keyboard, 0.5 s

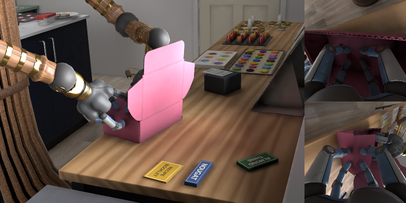R -138 522 1339, 47 65 60, 84 -54 -8, 49, tips 0 -35 179, 35 0 179, 0 34 179, -34 -1 178. L -56 582 1447, -21 94 -27, -15 24 96, 48, tips 0 33 178, 34 0 178, 0 -35 179, -34 1 179. Base. Camera 1411, -2 34 94, 100 5 0

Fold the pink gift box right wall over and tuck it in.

R> d1 f3 w2 k6 j5 z2 L> z15 ring -1 -1 0
